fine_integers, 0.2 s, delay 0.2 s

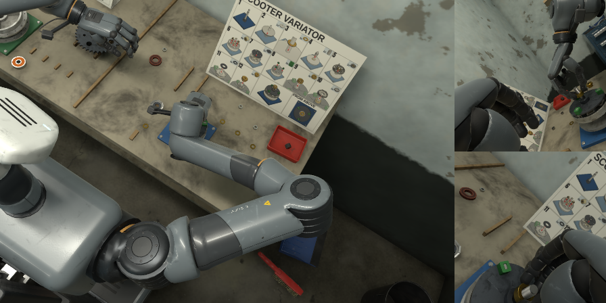R 495 -59 117, 0 0 -100, 98 18 0, 16, tips 17 30 123, 25 64 124, 6 60 125, -14 43 56. L 519 190 186, 16 -51 -84, -25 81 -54, 31, tips 17 -23 123, 26 -70 124, 6 -71 125, -15 -71 121. Base. Camera 23 -277 1106, 41 7 -91, 52 -84 17
49542,-5893,11713,20057,24157,42,1561,1654,2967,12326,2503,6365,12416,560,5990,12489,-1354,4259,5604,51907,18976,18596,-4383,29030,-8472,3120,1682,-2276,12348,2566,-7036,12440,560,-7056,12482,-1474,-7109,12110,0,0,0

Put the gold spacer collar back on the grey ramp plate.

49546,-5889,11349,20059,24154,44,93,1729,3987,12044,2501,5863,12276,560,5518,12299,-1344,4263,5596,51912,18982,18593,-4383,29030,-8471,3074,1672,-2280,12351,2583,-6977,12430,560,-7038,12475,-1509,-7101,12114,-2,0,1
